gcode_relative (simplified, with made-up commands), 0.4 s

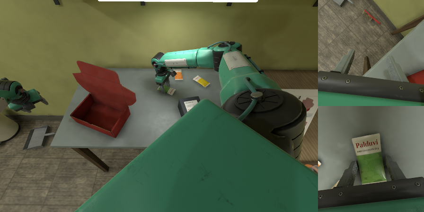R 559 -540 19, -23 -8 -97, -32 95 -1, 62. L 848 102 131, 37 -4 -93, -11 -99 0, 70. Base. Head -43 54. Camera 110 -53 731, 43 -40 -81, -69 -73 0

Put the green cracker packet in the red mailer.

T1 G91 G1 X0.1 Y-0.1 Z-0.3 A0.0 B0.0 C0.0 S54.4
